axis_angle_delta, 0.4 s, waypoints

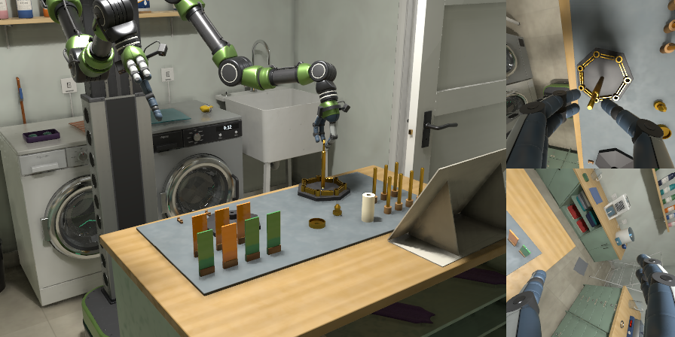R 844 -223 1329, 80 -4 -59, 53 -41 74, 126, tips 0 -75 146, 12 74 147, -12 74 147. L 615 486 1051, -22 2 -98, 97 -12 -22, 30, tips 0 24 145, 12 -23 146, -12 -23 146. Base. Camera 2022 -680 1573, -80 50 -32, 53 85 -2

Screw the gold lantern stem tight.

right position: 0.1 0.0 -0.1; index: 0.0 0.0 0.0; middle: 0.0 0.0 0.0
left position: 0.1 0.1 -6.3; rotation: 0.10 -0.99 -0.07 0.6; gripper: 3.0; thumb: 0.0 -0.1 -0.1; index: 0.0 0.0 0.0; middle: 0.0 0.0 0.0
base: 0.0 0.0 0.0
